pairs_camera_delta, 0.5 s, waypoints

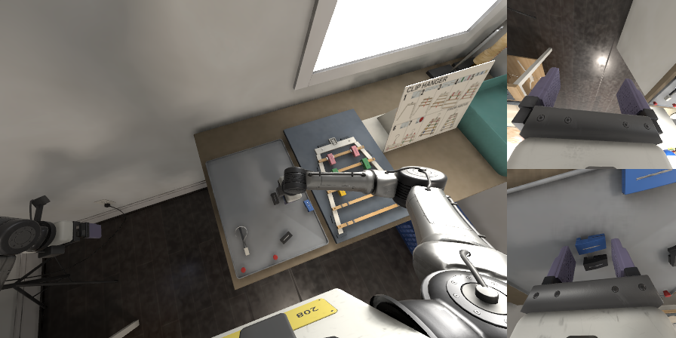R 135 101 772, 0 36 93, 32 88 -34, 60. L -518 202 553, 0 36 93, 95 -29 11, 94. Base. Head -18 69. Camera 800, 0 -36 -93

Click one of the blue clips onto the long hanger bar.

R: position x=+1 y=+6 z=+17 rotation rx=+0.0 ry=-0.3 rz=-0.4 | L: position x=+0 y=+0 z=+0 | base forward=+0 left=+0 turn_left=+0.0
